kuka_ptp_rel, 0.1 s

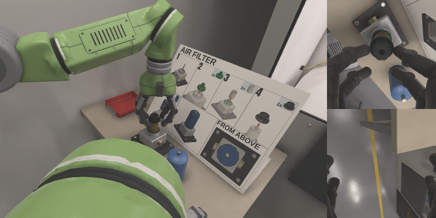R joints -13 -44 70 88 142 114 142, 441 -117 998, 34 8 -94, 92 21 34, 126, tips 18 -74 147, 18 74 147, -18 74 147, -18 -74 147. L joints 0 -4 75 34 132 132 -66, 546 199 1004, 0 0 -100, 95 -30 0, 31, tips 18 23 147, 18 -23 147, -18 -23 147, -18 23 147. Torso joints 816. Base. Camera 360 -178 1338, 40 71 -58, 90 -43 8

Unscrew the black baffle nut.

L: PTP_REL {A1 0.25, A2 -1.22, A3 2.13, A4 -1.49, A5 0.65, A6 -1.02, A7 -11.37}
